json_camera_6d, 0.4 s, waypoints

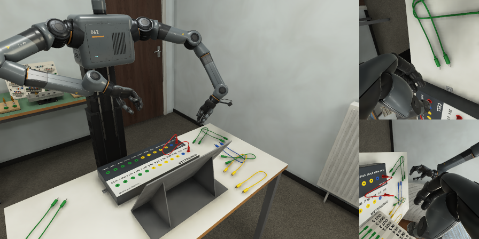R -209 -48 1010, 62 78 -2, 51 -39 77, 35, tips 16 21 124, 26 72 124, 6 72 124, -13 40 67. L 134 11 1289, -46 79 -40, 39 -23 -89, 25, tips 17 -26 124, 25 -67 124, 6 -67 124, -13 -40 66. Base. Camera 763, 2 -89 -46
{"right": {"position": [-0.209, -0.048, 1.010], "rotation": [-0.589, 0.488, 0.643, 0.514, -0.387, 0.765], "gripper": 0.035, "thumb": [0.016, 0.021, 0.124], "index": [0.026, 0.072, 0.124], "middle": [0.006, 0.072, 0.124], "ring": [-0.013, 0.040, 0.067]}, "left": {"position": [0.134, 0.011, 1.289], "rotation": [0.799, 0.565, 0.206, 0.391, -0.227, -0.892], "gripper": 0.025, "thumb": [0.017, -0.026, 0.124], "index": [0.025, -0.067, 0.124], "middle": [0.006, -0.067, 0.124], "ring": [-0.013, -0.040, 0.066]}, "base": [0.000, 0.000, 0.000]}

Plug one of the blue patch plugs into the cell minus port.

{"right": {"position": [-0.210, -0.048, 1.010], "rotation": [-0.589, 0.488, 0.643, 0.514, -0.387, 0.765], "gripper": 0.035, "thumb": [0.016, 0.021, 0.124], "index": [0.026, 0.072, 0.124], "middle": [0.006, 0.072, 0.124], "ring": [-0.013, 0.041, 0.067]}, "left": {"position": [0.173, 0.010, 1.283], "rotation": [0.862, 0.493, -0.120, -0.064, -0.130, -0.989], "gripper": 0.025, "thumb": [0.017, -0.026, 0.123], "index": [0.026, -0.067, 0.124], "middle": [0.006, -0.067, 0.124], "ring": [-0.013, -0.040, 0.066]}, "base": [0.000, 0.000, 0.000]}
